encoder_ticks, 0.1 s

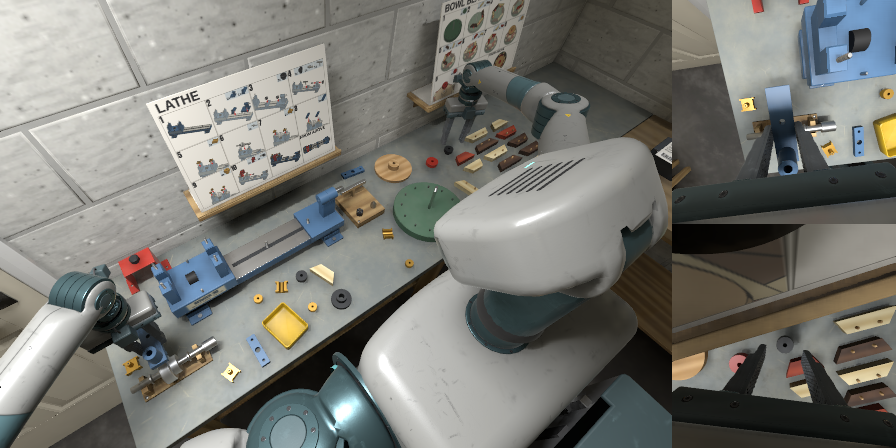R joints 75 61 -90 48 -87 76 -168, 615 -699 71, 0 1 -100, -42 -91 -1, 59. L joints 69 75 -78 122 80 -85 47, 465 424 135, 1 0 -100, 1 -100 0, 36. Torso joints 806. Base. Camera 48 221 926, 47 -33 -82, -56 -83 1
2906,2740,1028,2599,1063,2913,138,59,2833,2898,1160,3432,2963,1075,2587,36,806,0,0,2048

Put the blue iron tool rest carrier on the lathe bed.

2905,2738,1028,2595,1064,2913,136,59,2837,2859,1165,3507,2962,1043,2697,26,806,0,0,2048
